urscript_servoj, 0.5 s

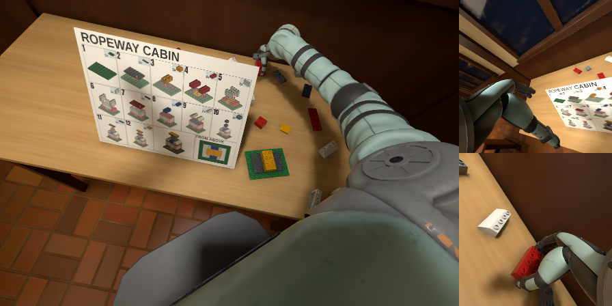R joints 43 54 -23 58 58 -58 45, 624 -510 724, 0 0 -100, 91 -40 0, 59, tips 13 4 104, 18 75 106, 4 75 105. L joints 149 49 -94 100 130 -94 109, 468 3 1179, 0 0 -100, -100 0 0, 81, tips 13 10 103, 18 -89 104, 3 -90 105. Torso joints 185. Base. Head -30 55. Camera 155 -38 1280, 32 -29 -90, -49 -87 10
servoj([0.7443, 0.9343, -0.4012, 1.0095, 1.0039, -1.0109, 0.7875]) # right
rq_move(70) # right
set_thumb([0.013, 0.004, 0.104]) # right
set_index([0.018, 0.075, 0.106]) # right
set_middle([0.004, 0.075, 0.105]) # right
servoj([2.5979, 0.8573, -1.6461, 1.7519, 2.2687, -1.6426, 1.9023]) # left
rq_move(0) # left
set_thumb([0.013, 0.010, 0.103]) # left
set_index([0.018, -0.089, 0.104]) # left
set_middle([0.003, -0.090, 0.105]) # left
set_torso([0.185])
set_base([0.000, 0.000, 0.0000])
set_head([-0.5242, 0.9599])

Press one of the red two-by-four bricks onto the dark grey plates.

servoj([0.6064, 1.0718, -0.3332, 1.3651, 1.0666, -1.2082, 1.0078]) # right
rq_move(117) # right
set_thumb([0.014, 0.022, 0.103]) # right
set_index([0.018, 0.064, 0.105]) # right
set_middle([0.004, 0.068, 0.104]) # right
set_base([0.000, 0.000, 0.0005])
set_head([-0.5219, 0.9586])
